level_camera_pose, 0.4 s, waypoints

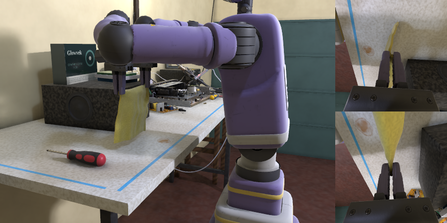R -71 123 946, 0 100 1, -92 0 39, 5. L -131 122 803, 0 100 0, -92 0 39, 5. Camera 298, 0 22 98, 100 0 0
R482531486500600501408500539005 L467531451500600500408500539005

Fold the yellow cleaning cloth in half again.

R483534487500600501408500539004 L468533451500600500408500539004
